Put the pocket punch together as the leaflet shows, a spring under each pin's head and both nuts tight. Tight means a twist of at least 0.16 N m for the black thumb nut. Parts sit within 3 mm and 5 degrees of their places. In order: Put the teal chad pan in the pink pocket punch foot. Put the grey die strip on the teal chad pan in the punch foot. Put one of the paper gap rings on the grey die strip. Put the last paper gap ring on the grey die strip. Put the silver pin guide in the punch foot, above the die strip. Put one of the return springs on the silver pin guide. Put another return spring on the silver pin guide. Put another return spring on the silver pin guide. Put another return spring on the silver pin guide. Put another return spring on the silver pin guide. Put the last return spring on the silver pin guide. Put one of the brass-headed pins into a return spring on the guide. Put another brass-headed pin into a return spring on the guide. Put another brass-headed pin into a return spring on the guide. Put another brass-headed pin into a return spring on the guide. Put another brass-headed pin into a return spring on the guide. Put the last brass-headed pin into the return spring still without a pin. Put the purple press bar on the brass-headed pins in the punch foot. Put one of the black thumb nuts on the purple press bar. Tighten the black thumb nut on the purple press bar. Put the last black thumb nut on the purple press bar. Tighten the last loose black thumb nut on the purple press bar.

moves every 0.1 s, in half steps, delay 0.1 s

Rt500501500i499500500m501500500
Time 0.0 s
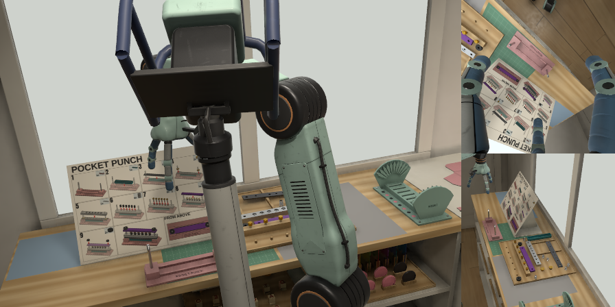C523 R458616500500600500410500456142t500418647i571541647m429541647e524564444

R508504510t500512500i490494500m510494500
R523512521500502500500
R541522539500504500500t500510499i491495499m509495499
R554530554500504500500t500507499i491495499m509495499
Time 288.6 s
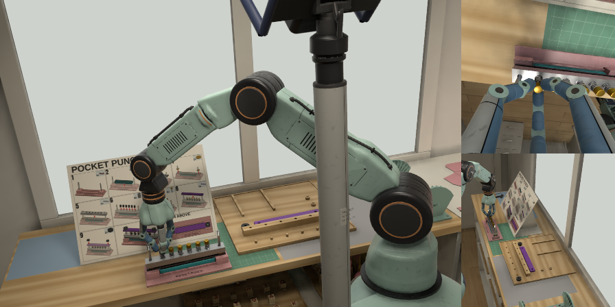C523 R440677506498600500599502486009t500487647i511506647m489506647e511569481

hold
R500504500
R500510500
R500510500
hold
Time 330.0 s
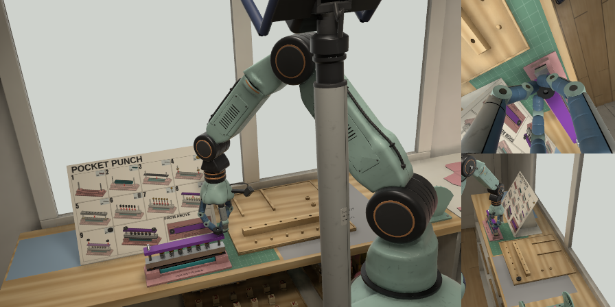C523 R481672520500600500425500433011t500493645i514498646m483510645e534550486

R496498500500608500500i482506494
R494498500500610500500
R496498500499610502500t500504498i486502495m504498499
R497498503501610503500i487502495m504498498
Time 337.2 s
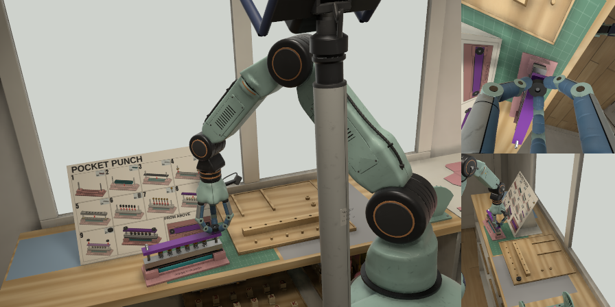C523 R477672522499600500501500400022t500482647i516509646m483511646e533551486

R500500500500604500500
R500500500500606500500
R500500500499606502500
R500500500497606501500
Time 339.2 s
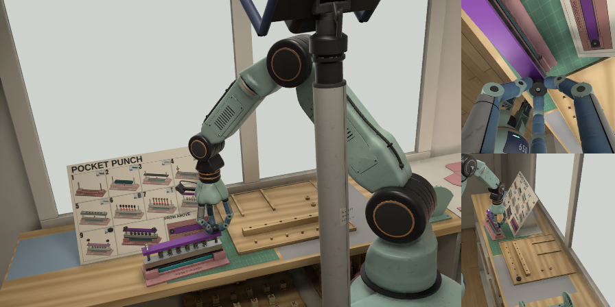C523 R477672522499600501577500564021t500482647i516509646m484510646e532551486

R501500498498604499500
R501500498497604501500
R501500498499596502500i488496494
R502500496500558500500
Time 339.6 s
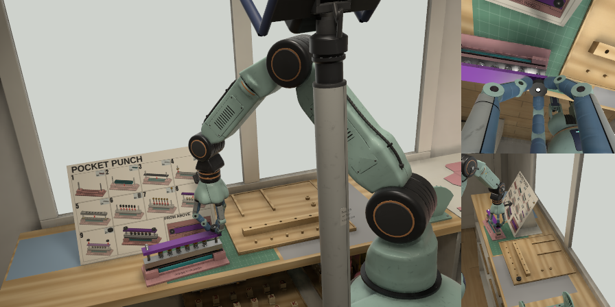C523 R477672522499600500600501490021t500482647i516509646m483510646e532552487

hold
hold
Rt500509496i488497495m509492495
R500500496500498500500t500504498i494498498m504496498
R501498498500496500500t500499500i501500500m499500500
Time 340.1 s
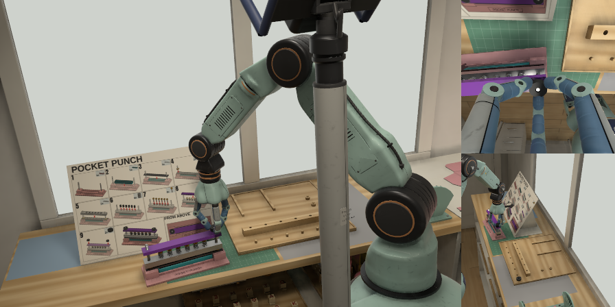C523 R477672522499600501597501474021t500482647i516509646m484510646e532552486

R501498498500466500500t500498500i502501500m498501500
R499500497500424500500t500497500i503502500m497502500
R501500498503400499500
R500500500502394501500m499501500
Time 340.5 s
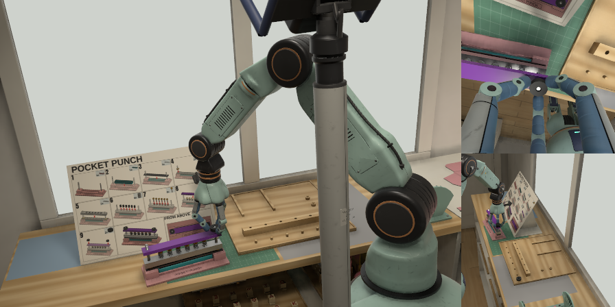C523 R477672521499600500599501512028t500478647i519511646m481511646e532552486

R500500500500394500500t500499500
R500500500501394498500t500499500
R500500500500392500500
R500500500500392500500m499500500
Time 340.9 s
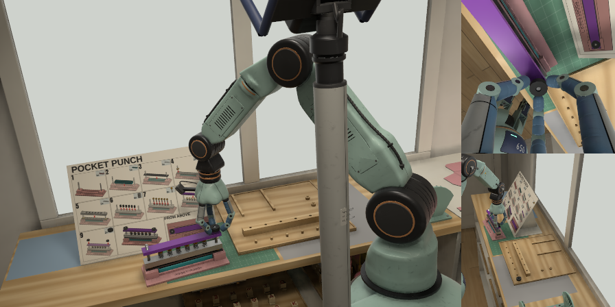C523 R477672521499600501560500580030t500477647i520511646m480512646e533551486

R500500500502392501500i500501500
R500500500502394501500
R500500500500394500500
R500500500500392500500
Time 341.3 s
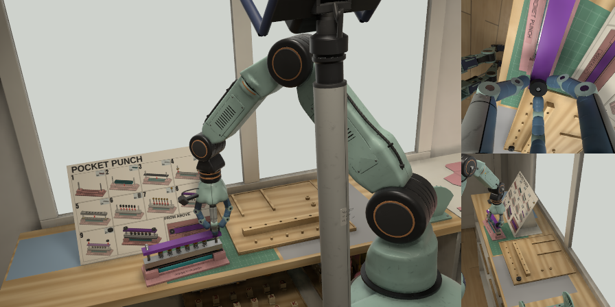C523 R477672521498600500482499598030t500477647i520512647m480512646e533551486

R500500500502394501500
R500500500503394499500
R500500500501394498500
R500500500500394500500
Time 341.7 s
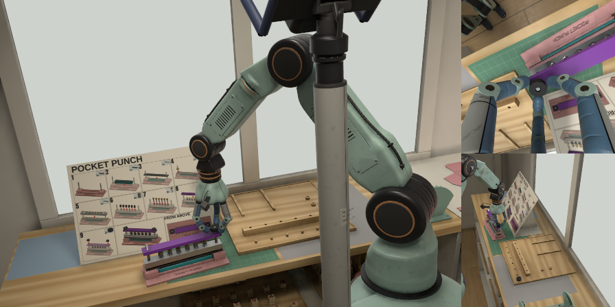C523 R477672521499600500416499555031t500477647i520512647m479512646e533551486

R499500502502394501500
R500500500502392501500
R500500500501394498500
R500500500501394498500
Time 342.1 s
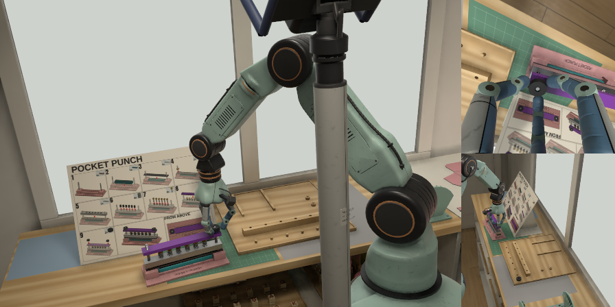C523 R477672521499600500403499476031t500477647i520512647m479512646e533551487

R500500500502394501500
R500500500502392501500
R500500500502394501500
R500500500500394500500
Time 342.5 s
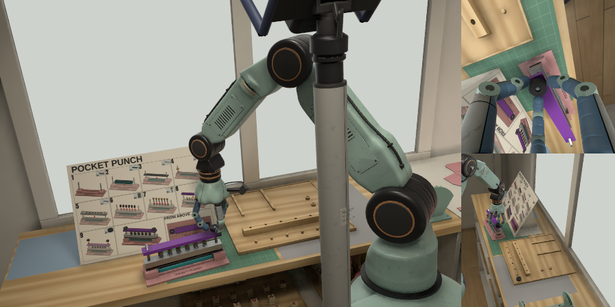C523 R477672521499600500451499413031t500477647i520512647m479512646e533552487

R500500500501394498500
R500500500503394499500
R500500500502394501500
R500500500502394501500
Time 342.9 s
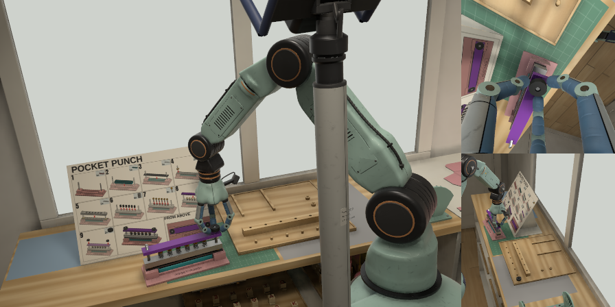C523 R477672521500600500530500404031t500477647i520512647m479512646e532552486

R500500500500422500500
R500500500500464500500
R500500500
hold
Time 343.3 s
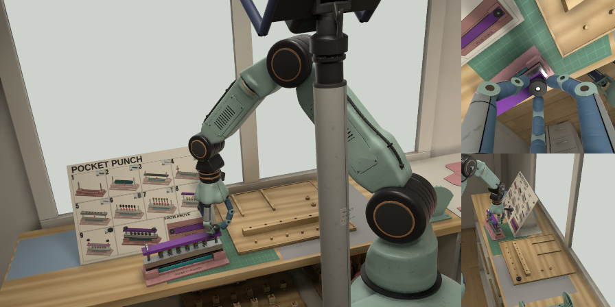C523 R477672521499600500569501428031t500477647i520512647m479512646e532552486

Rt500502500i499499500m501499500
R500500500500502500500t500506500i496497500m504498500
R500500500500504500500
R500500500500506500500t500500499i496497500m504498500
R500500500500506500500t500499499i500500499m504497500
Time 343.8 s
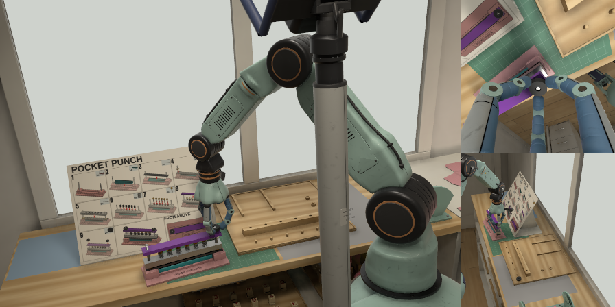C523 R477672521499600500568501427025t500480647i518510647m482511647e532552486

R500500500500532500500t500503499i498499499m501499500
R500500500500574500500t500508498i494497497m504497497
R500500500500600500500t500510497i491495496m507496496
R500500500500606500500i490496496m507495496
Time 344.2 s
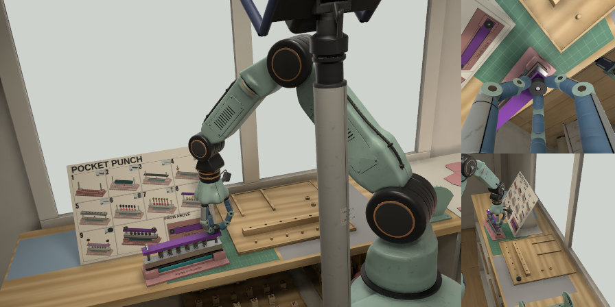C523 R477672522499600501544501410023t500480647i518509647m483510647e532552486

R501500498497606501500t500508497i489495496m508494496
R501500498497608501500t500509496i488495495m509493495
R500500500500610500500m510493495
R498500499500608500500
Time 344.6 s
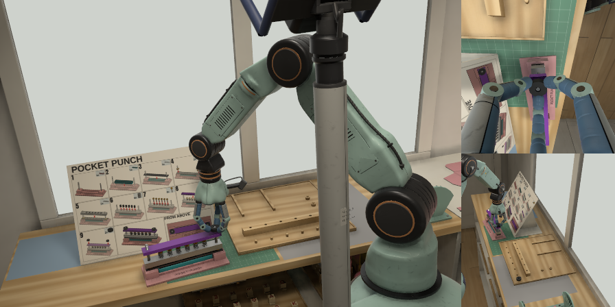C523 R477672522499600500465500406022t500481647i517509646m484510646e533552486

R498500499500606500500
R500500500499606502500
R498500499499606502500
R500500500498606499500
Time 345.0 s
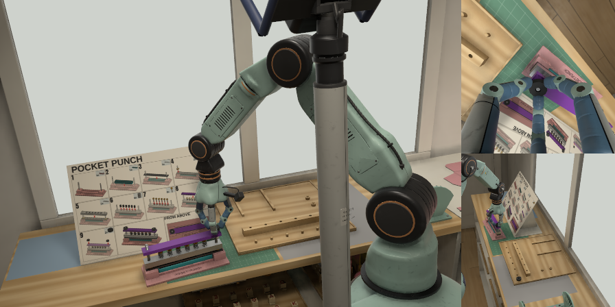C523 R477672522499600501408500462021t500482647i517509646m484510646e532552486

R500500500498608499500
R500500500499608502500
R500500500499608502500
R500500500500606500500i488496494m510492494
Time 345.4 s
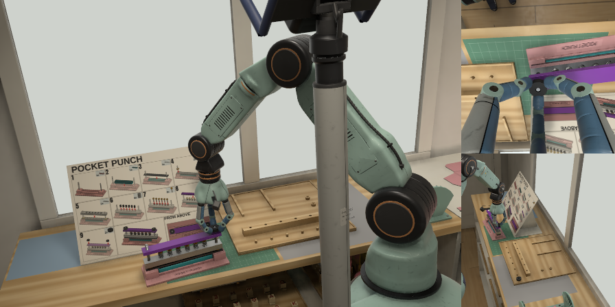C523 R477672521499600500409499541021t500482646i516509646m484510646e532552486

R500500500500606500500
R500500500500606500500
R502500501499606502500
R502500501499608502500
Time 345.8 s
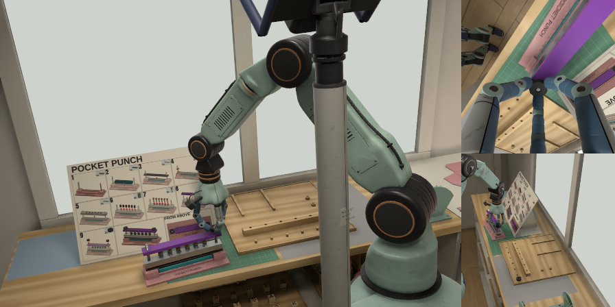C523 R477672521500600500467500595021t500482646i516509646m483510646e532552486

R500500500500610500500
R500500500498606499500
R502500501500606500500
R502500501500608500500
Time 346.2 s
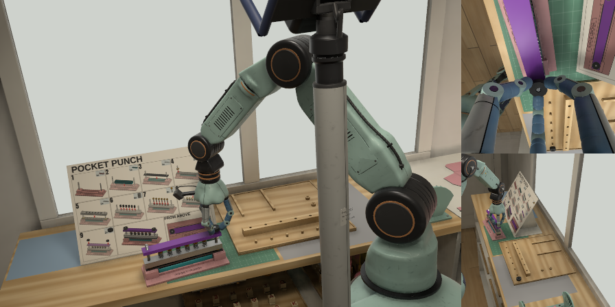C523 R477672521500600500547500588021t500482646i516509646m483510646e532552487

R501500498500606500500
R501500498500608500500
R501500498500608500500
R501500498499608502500
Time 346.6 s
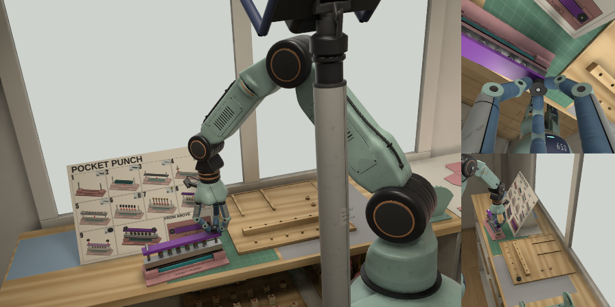C523 R477672522500600500597500526021t500482646i516509646m484510646e532552487

R501500498500580500500
R501500498500536500500
Ri488497495m511493494
hold
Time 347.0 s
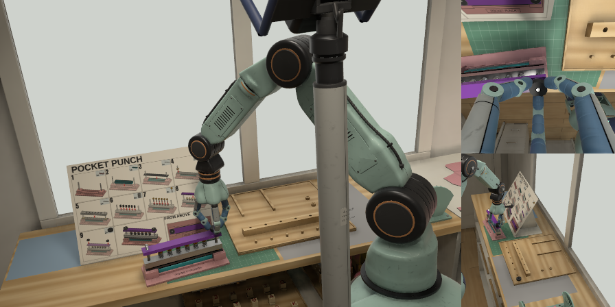C523 R477672522499600500595501470021t500482646i516509646m484510646e532552487

Rt500508497m510493495
R501498498t500504499i494498498m505497498
R500498500500494500500t500499500i501500500m499500500
R500498500500466500500t500498500i502501500m498501500
R500498500500426500500t500497500i503502500m497501500
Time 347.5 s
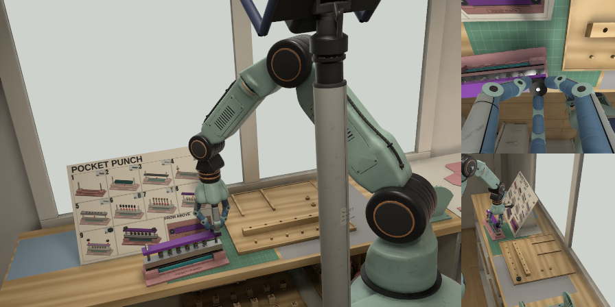C523 R477672522499600500597501474024t500480647i518510647m482510646e532552486

R500500500501400498500
R500500500501394498500i501501500
R498500499500392500500t500499500m500501500
R498500499500390500500
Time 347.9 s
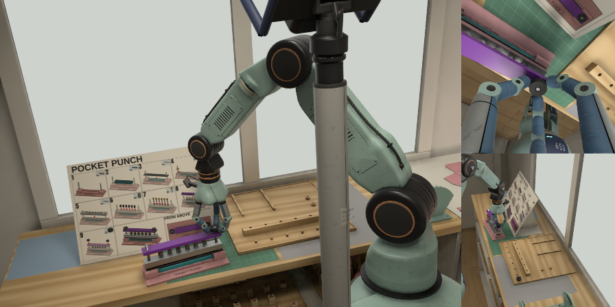C523 R477672522500600500588500547029t500478647i520511646m480511646e532552486

R500500500502392501500
R500500500502394501500i501500500m499500500
R500500500500394500500
R500500500500392500500
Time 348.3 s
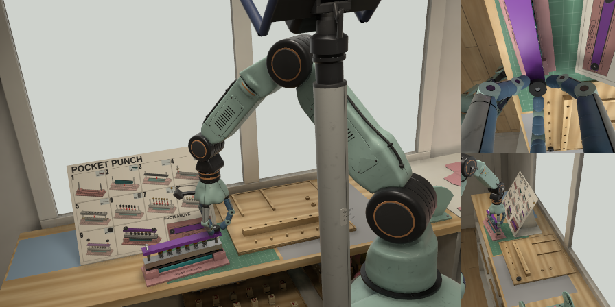C523 R477672522499600501526499597030t500477647i520511646m480512646e532552486

R500500500500394500500
R502500501501394498500
R502500501503394499500
R500500500502392501500
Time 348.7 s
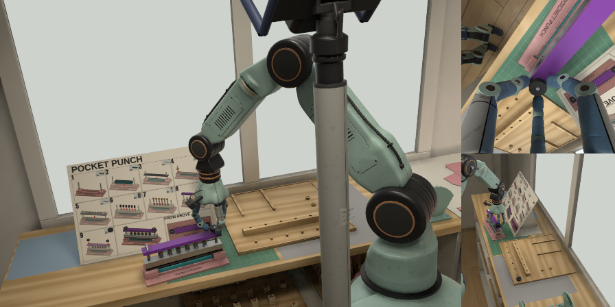C523 R477672522499600501447499585030t500477647i520511646m480512646e532552486

R500500500500390500500
R500500500501392498500
R500500500501394498500
R500500500500394500500
